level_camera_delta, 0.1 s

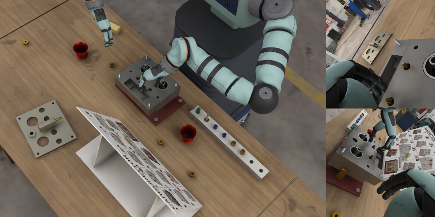R -131 1177 977, 1 100 0, 38 0 -92, 54, tips 13 6 105, 18 73 105, 3 72 105. L 31 1226 805, -3 100 -4, 94 4 34, 29, tips 13 -18 104, 18 -60 106, 4 -60 105. Base. Camera 2143, 5 86 50, 100 -6 0

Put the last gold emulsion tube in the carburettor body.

R500500500500500500501t500500500i500500500m500500500 L501480500500500500499t500500500i500500500m500500500 B500500500
